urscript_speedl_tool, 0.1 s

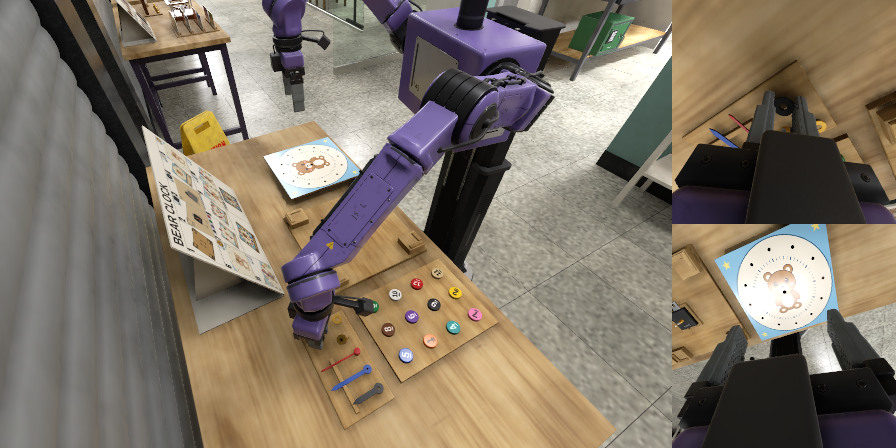R -118 391 836, 0 100 0, -32 0 95, 94. L -45 620 279, 0 100 0, 29 0 96, 23. Base. Camera 646, -1 73 69, 100 2 0

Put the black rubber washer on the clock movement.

speedl(in_tool([0.000, 0.000, 0.000, 0.00, 0.00, 0.00]), a=5) # right
rq_move(0) # right
speedl(in_tool([0.000, -0.001, -0.084, 0.00, 0.00, 0.00]), a=5) # left
rq_move(201) # left
set_base([0.000, 0.000, 0.00])
